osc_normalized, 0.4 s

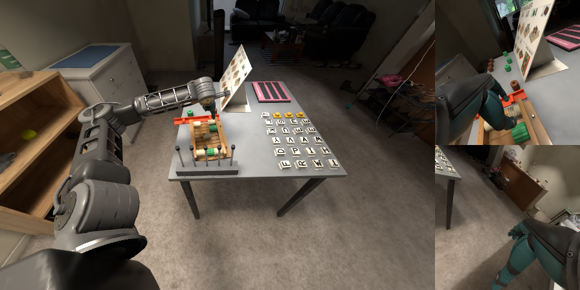R 433 -365 162, 0 0 -100, 100 0 0, 96, tips 15 -12 123, 21 106 124, 4 106 125, -13 107 122. L 448 624 106, 17 -1 -99, -22 -97 -3, 24, tips 15 -20 124, 15 -74 125, 6 -43 74, -10 -40 66. Base. Head 63 49. Camera 196 70 557, 30 59 -75, 89 -45 0

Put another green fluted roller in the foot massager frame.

[0.000, 0.000, 0.000, 0.000, 0.000, 0.000, -1.00, 0.000, 0.000, 0.000, 0.000, 0.000, 0.000, 0.000, 0.000, 0.000, 0.000, 0.000, 0.000, 0.117, 0.349, 0.096, 0.013, -0.349, 0.230, 0.45, -0.002, 0.009, 0.000, 0.000, -0.006, 0.000, 0.000, 0.000, 0.000, 0.000, 0.000, 0.000, 0.000, 0.000, 0.000, 0.000, 0.000]
